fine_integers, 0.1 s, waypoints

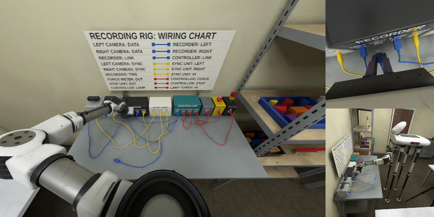R 771 246 64, 41 0 -91, 1 -100 0, 16. Base. Head 0 46. Camera 251 0 673, 70 0 -72, 0 -100 0
77059,24618,6445,-30694,-160,-6625,1580,0,0,0,1,7977

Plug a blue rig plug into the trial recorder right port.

77721,24304,6439,-30693,-156,-6625,47,8,55,1,20,7980
